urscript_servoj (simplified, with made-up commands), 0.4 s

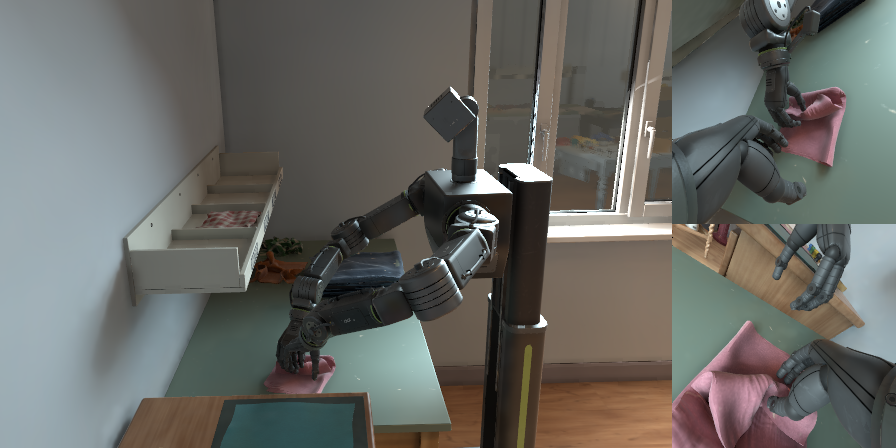R joints 59 12 -86 79 56 -46 8, 498 107 32, 0 0 -100, 46 89 0, 25, tips 12 21 104, 18 58 105, 3 58 105, -11 58 102, -23 60 92. L joints 92 65 -121 109 95 -27 -22, 470 229 94, 0 0 -100, -56 83 0, 50, tips 13 -8 104, 17 -71 105, 3 -71 105, -11 -71 102, -23 -73 92. Torso joints 718. Base. Camera 425 1480 867, -3 -95 -31, -100 3 -2
right: servoj([1.0332, 0.2018, -1.4989, 1.3821, 0.9755, -0.7946, 0.1379])
right: rq_move(177)
right: set_thumb([0.012, 0.021, 0.104])
right: set_index([0.018, 0.058, 0.105])
right: set_middle([0.003, 0.058, 0.105])
right: set_ring([-0.011, 0.058, 0.102])
right: set_little([-0.023, 0.060, 0.092])
left: servoj([1.6138, 1.1354, -2.1076, 1.8955, 1.6643, -0.4694, -0.3754])
left: rq_move(98)
left: set_thumb([0.013, -0.008, 0.104])
left: set_index([0.017, -0.071, 0.105])
left: set_middle([0.003, -0.071, 0.105])
left: set_ring([-0.011, -0.071, 0.102])
left: set_little([-0.023, -0.073, 0.092])
set_torso([0.718])
set_base([0.000, 0.000, 0.0000])

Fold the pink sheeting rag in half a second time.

right: servoj([1.0675, 0.2155, -1.4812, 1.4274, 0.9949, -0.8383, 0.1540])
right: rq_move(176)
right: set_thumb([0.012, 0.020, 0.104])
right: set_ring([-0.010, 0.058, 0.102])
right: set_little([-0.024, 0.060, 0.092])
left: set_index([0.018, -0.070, 0.105])
